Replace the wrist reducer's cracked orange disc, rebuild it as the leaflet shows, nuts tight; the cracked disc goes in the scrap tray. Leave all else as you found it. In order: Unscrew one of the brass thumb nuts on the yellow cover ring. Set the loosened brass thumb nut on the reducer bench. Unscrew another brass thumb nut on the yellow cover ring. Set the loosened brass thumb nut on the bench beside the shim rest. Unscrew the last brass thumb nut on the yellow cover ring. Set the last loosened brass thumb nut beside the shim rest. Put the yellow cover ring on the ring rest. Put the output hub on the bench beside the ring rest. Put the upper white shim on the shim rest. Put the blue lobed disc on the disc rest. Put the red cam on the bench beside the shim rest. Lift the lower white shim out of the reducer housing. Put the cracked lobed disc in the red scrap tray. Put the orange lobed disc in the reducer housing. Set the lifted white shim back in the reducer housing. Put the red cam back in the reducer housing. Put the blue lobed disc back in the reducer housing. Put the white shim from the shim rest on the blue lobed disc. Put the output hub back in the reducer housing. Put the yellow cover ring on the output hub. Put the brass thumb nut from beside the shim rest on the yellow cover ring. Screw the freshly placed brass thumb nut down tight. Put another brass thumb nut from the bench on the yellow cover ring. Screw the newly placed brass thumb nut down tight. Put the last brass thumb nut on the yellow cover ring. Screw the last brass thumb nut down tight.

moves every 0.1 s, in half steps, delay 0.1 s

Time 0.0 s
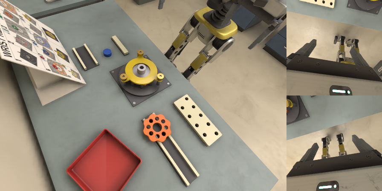C562 R517592424500600500449500586110e502546494 L582572349500600500449500586110e654523343

hold
B501500504
B502500515
B504500529
L502500498 B506500543
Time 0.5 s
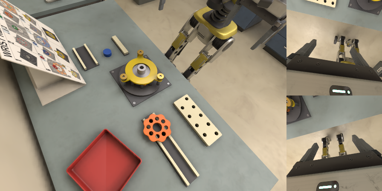C562 R517592419500600500445500583110e499546489 L586572348500600500445500583110e658523344

R500500498 B507500554
B508501562
R502500498 B509501568
B510501571
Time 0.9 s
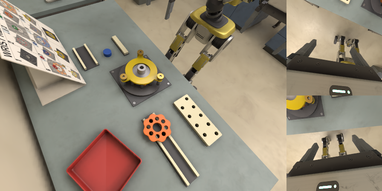C562 R523592400500600500430500572110e492546464 L604572342500600500430500572110e675523353

B509500570
L502500500 B508500566
B508501559
L500500500 B507501550
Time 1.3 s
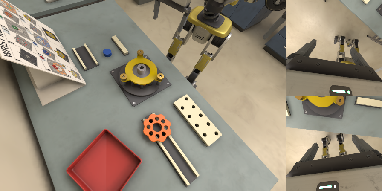C562 R533592380500600500417500556110e489546437 L624572341500600500417500556110e692524365

B505500538
R498500502 L498500502 B503500525
B502500511
R498500502 L498500500 B507500502
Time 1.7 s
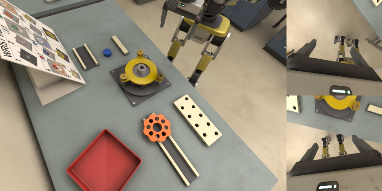C562 R538592373500600500413500549110e490546426 L632572341500600500413500549110e697523371

B519500499
B534500499
B546500500
B554500500
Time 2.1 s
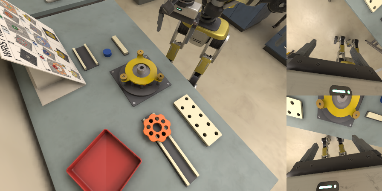C562 R531591362500600500413500549110e483546415 L625572329500600500413500549110e690523359

B558500500
B557500500
B552500500
B543500500
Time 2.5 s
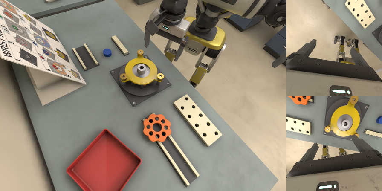C562 R518592340500600500413500549110e471546393 L612573307500600500413500549110e678523337

B532500500
B518500500
B505500498
B500500489
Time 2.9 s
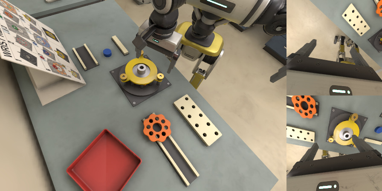C562 R514592331500600500413500549110e466546385 L607573299500600500413500549110e673523329

B501500476
L497500497 B504500462
B506500450
L498500502 B508499441
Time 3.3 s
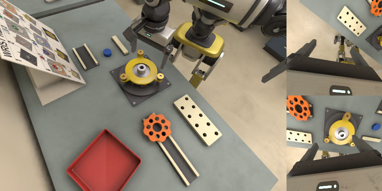C562 R506592339500600500419500559110e464546397 L595572296500600500419500559110e663523318

R500500502 B508499434
R498500502 L498500500 B509500430
B509500428
B508499428
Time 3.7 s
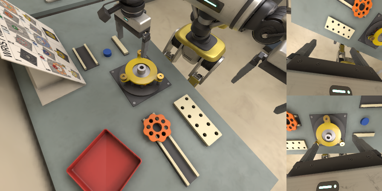C562 R491591354500600500433500574110e462546420 L569572293500600500433500574110e641523300

B508499430
B507500436
B506500445
B505500455
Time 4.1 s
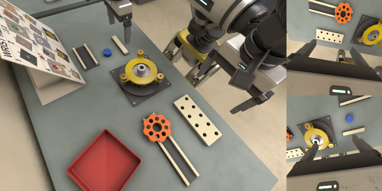C562 R480592370500600500449500586110e466546441 L545572295500600500449500586110e617523288

B504500467
R500500498 B503500480
L502500498
hold
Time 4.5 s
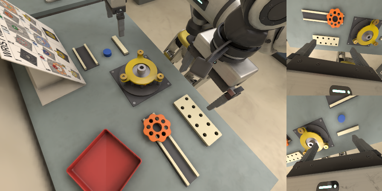C562 R477592376500600500455500589110e468546447 L537572297500600500455500589110e608523285

hold
L502500500
hold
hold
R502504492500526500500 L513520489
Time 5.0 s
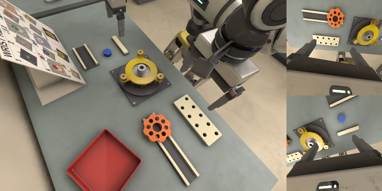C562 R477591376500600500455500589110e468546447 L537572297500600500455500589110e608523285

R504510482500554500460 L529542474
R506512473500576500460 L542562460
R506514473500588500460 L547570457
R505512477500576500472 L539560464
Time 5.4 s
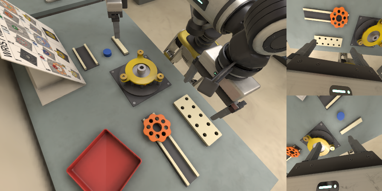C562 R478594372500600500499500600070e468545442 L544583290500600500455500589110e617540279

R504510482500558500500e504488482 L531546472
R504508484500550500500 L526540475
R504508484500548500500 L524540477e487642485
R503508486500542500500 L521536480e495614497
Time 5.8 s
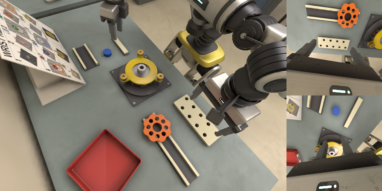C562 R479596368500600500543500590043e468543438 L551593284499600500455500590110e618567275

R501506488498536500500 L521530482e510556509
R502504490498534502500 L520526484e518526512
R502504490500532500500 L518526484e520522513
R502506490500532500500 L519526482e522524513
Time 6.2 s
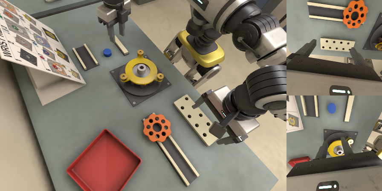C562 R480597365500600500567500574043e469542436 L555600280500600500455500589110e621577277

R503508486500542500500 L521530480e523528516
R505510479500566500500 L528542476e527538525
R506514473500588500500 L533550471e534536530
R507516469500596500500 L529542474e531520526
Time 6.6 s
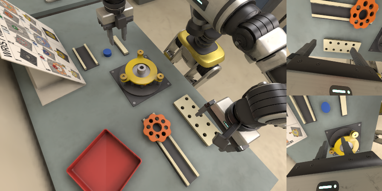C562 R481599361500600500592500540043e470541432 L561608275500600500455500589110e627584283

R507516469500598500500 L518528484e521506515
R507516469500598500500 L508512492
R507516469500598500500
R507516469500598502500
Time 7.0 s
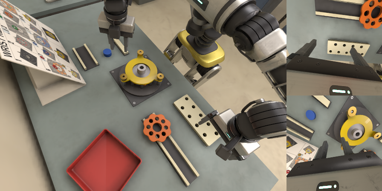C562 R482603354500600500594500467043e472539424 L564613272500600500455500589110e630585285

R507516471500598502500
R507516471500598500500
R507516469498598500500e516492467
R507516469500598500500e520488466
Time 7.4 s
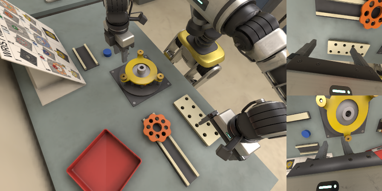C562 R484607348500600500546500411043e475538417 L564613272500600500455500589110e630585285

R507516469500598500500
R507516469500598502500
R507516471500598500500
R507516471498596500500
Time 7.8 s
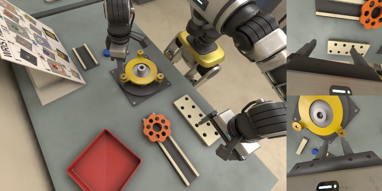C562 R485610341500600500473500404043e480537409 L564613272500600500455500589110e630585285

R504514472500588500500
R505510479500568500500
R503508486500546500500
R501504494500522500500
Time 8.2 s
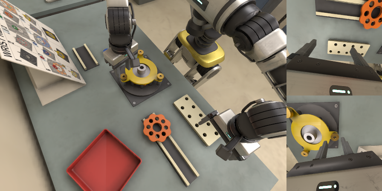C562 R486613335500600500424500435043e483537403 L564613272500600500455500589110e630585285

R500500498
hold
hold
hold
R500512500500510502500
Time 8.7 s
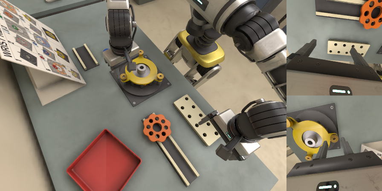C562 R487613335500600500420501440043e483537403 L564613272500600500455500589110e630585285

R500524500500520502500
R500528500500516500500
R500528498
R500524500500502500500
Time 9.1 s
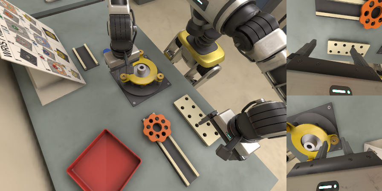C562 R487618335500600500414500448043e483539402 L564613272500600500455500589110e630585285

R500518500
R500510500
hold
hold
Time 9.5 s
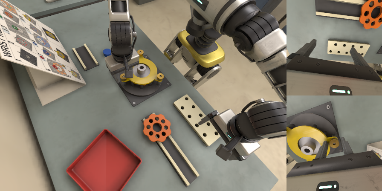C562 R487622335500600500414500449043e483540401 L564613272500600500455500589110e630585285

R500500500500500500460
R500500500500500500460
R500500500500500500462
hold
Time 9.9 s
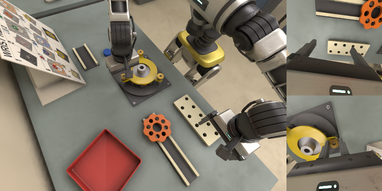C562 R487622335500600500414500449029e483540401 L564613272500600500455500589110e630585285

R500500500500494500500
R500500500500466500500
R500500500500434500500
R500500500500410500500
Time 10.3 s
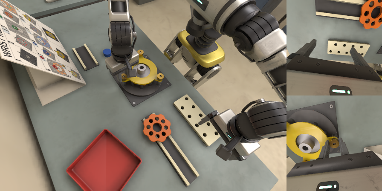C562 R487622335500600500430500428029e482541402 L564613272500600500455500589110e630585285

R500500500500398500500
R500500500500392500500
R500500500500392500500
R500500500500392500500
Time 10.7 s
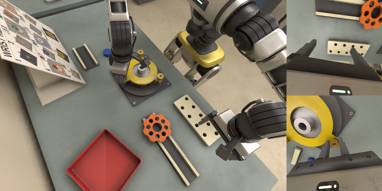C562 R487621335500600500503500400029e480545403 L564613272500600500455500589110e630585285

R500500500500390500500
R500500500500390500500
R500500500500392500500
R500500500500392500500e498506498
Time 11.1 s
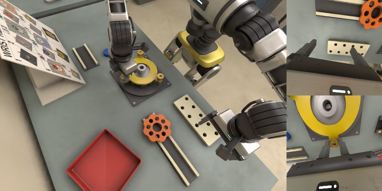C562 R487621335500600499576500435029e478549404 L564613272500600500455500589110e630585285

R500500500500390500500
R500500500500390500500
R500500500500392500500
R500500500500392500500
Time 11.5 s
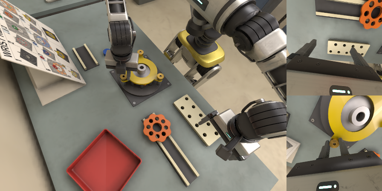C562 R487621335500600500599500513029e477551405 L564613272500600500455500589110e630585285

R500500500500390500500
R500500500500390500500
R500500500500392500500
R500500500500392500500
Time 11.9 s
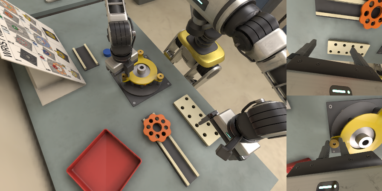C562 R487621335501600500557500582029e476555405 L564613272500600500455500589110e630585285

R500500500500392500500
R500500500500390500500
R500500500500390500500
R500500500500392500500
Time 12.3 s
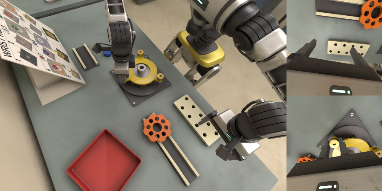C562 R487621335500600500477500597029e476557405 L564613272500600500455500589110e630585285

R500500500500392500500e500500500
R500500500500390500500
R500500500500392500500
R500500500500404500500
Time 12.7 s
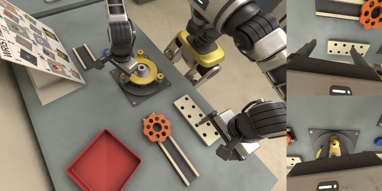C562 R487621335500600500413500549029e476558405 L564613272500600500455500589110e630585285

R500500500500426500511
R500500500500486500500
R500500500500550500500
R500500500500588500500
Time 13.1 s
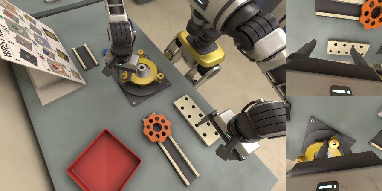C562 R486621335500600501407500538040e476558405 L564613272500600500455500589110e630585285

R502500498500604500500
R500500500500608500500
R500500500500608502500
R500500500500610502500e502488500
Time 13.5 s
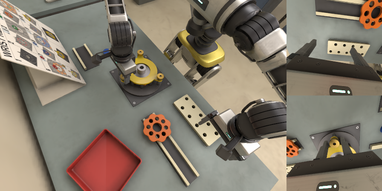C562 R487621335500600500463500593040e476557405 L564613272500600500455500589110e630585285

R500500500500610500500
R500500500498608500500
R500500500500608500500
R500500500500608500500e502488500
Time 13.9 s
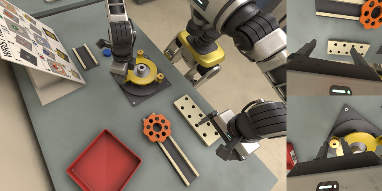C562 R487621335500600500544500590040e476555405 L564613272500600500455500589110e630585285

R500500500500608500500
R500500500500610500500
R500500500500610500500
R500498500500608500500e504484501
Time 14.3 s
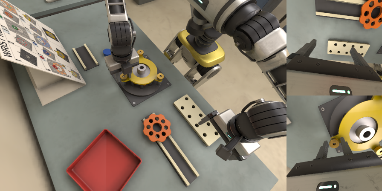C562 R487621335500600500596500527040e477553405 L564613272500600500455500589110e630585285

R500500500500608500500
R500500500500608500500
R500500500500610500500
R500500500500610502500
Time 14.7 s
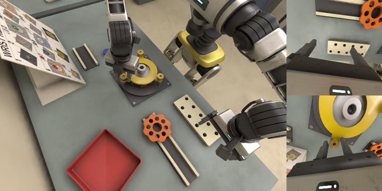C562 R487621335501600500585499447040e478550404 L564613272500600500455500589110e630585285

R500500500500608502500
R500500500500608500500e509478496
R500500500500608500500
R500500500500608500500
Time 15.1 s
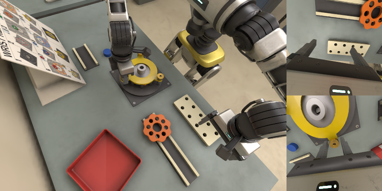C562 R487621335500600500518500402040e480546403 L564613272500600500455500589110e630585285

R500500500500610500500
R500500500500610500500
R500498500500606500500
R500500500500596500500
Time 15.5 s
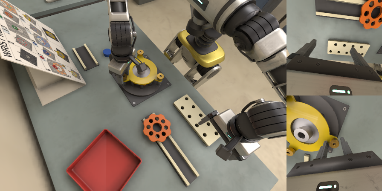C562 R487621335500600500440500420040e481542402 L564613272500600500455500589110e630585285

R500500500500580500500
R500500500500546500500
hold
R500500500500502500500
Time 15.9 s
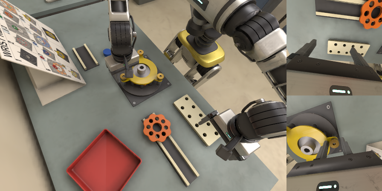C562 R487621335500600500414500449040e483540402 L564613272500600500455500589110e630585285

hold
hold
R500500500500466500460
R500500500500430500500
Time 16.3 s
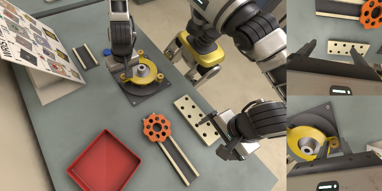C562 R487621335500600500420500440035e482541402 L564613272500600500455500589110e630585285

R500500500500408500500
R500500500500396500500
R500500500500392500500
R500500500500392500500
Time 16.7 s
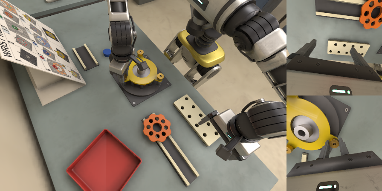C562 R487621335500600500483500401029e480545403 L564613272500600500455500589110e630585285

R500500500500392500500
R500500500500390500500
R500500500500390500500
R500500500500392500500
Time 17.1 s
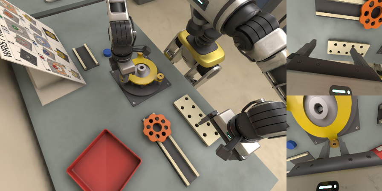C562 R487621335500600500562500421029e478549404 L564613272500600500455500589110e630585285

R500500500500392500500
R500500500500390500500e498508500
R500500500500390500500
R500500500500392500500
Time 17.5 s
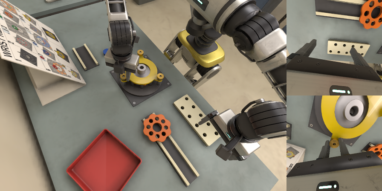C562 R487621335500600500600500493029e477551405 L564613272500600500455500589110e630585285

R500500500500392500500
R500500500500390500500
R500500500500390500500
R500500500500392500500
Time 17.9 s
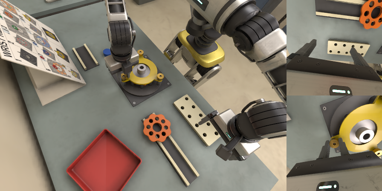C562 R487621335501600500572500569029e476554405 L564613272500600500455500589110e630585285

R500500500500392500500
R500500500500390500500
R500500500500390500500
R500500500500392500500
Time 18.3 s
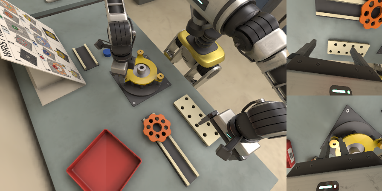C562 R486621335501600500497500600029e476557405 L564613272500600500455500589110e630585285

R500500500500392500500e500500498
R500500500500390500500
R500500500500390500500
R500500500500394500500
